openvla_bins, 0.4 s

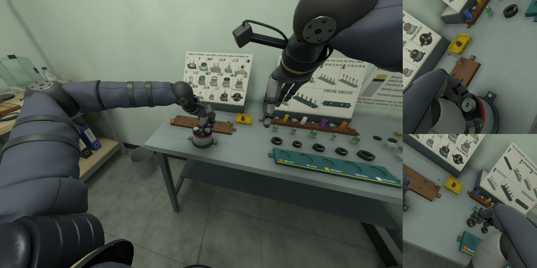R 179 -61 362, 0 78 62, 37 -58 72, 96, tips 15 -12 123, 21 106 124, 4 106 125, -13 107 122, -28 104 102. L 23 -13 589, -1 78 63, -71 44 -55, 20, tips 15 -25 124, 14 -76 126, 7 -43 73, -10 -40 64, -21 -40 56. Camera 449, 0 -78 -63

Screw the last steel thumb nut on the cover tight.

128 128 128 128 128 128 255 128 128 128 128 128 128 128 128 128 128 128 128 128 128 128 141 114 145 128 128 128 45 128 128 128 129 129 127 128 128 128 128 128 128 128 128 129
